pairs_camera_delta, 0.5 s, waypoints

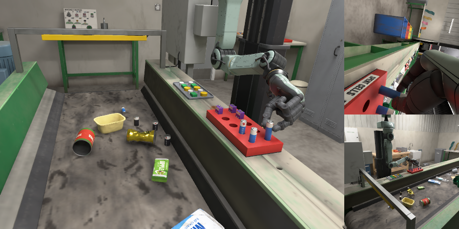R 290 29 724, -65 68 -33, 68 32 -66, 5, tips 20 38 149, 22 69 150, 8 55 75, -14 52 67. Base. Camera 590, 5 -91 -41

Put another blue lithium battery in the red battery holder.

position x=+0 y=+4 z=+4 rotation rx=-2.1 ry=-1.2 rz=+2.5 grip=-5 thumb thumb_x=+1 thumb_y=+9 thumb_z=-2 index index_x=+1 index_y=-8 index_z=-2 middle middle_x=+0 middle_y=+0 middle_z=+0 ring ring_x=+0 ring_y=+0 ring_z=+0 | base forward=+0 left=+0 turn_left=+0.0
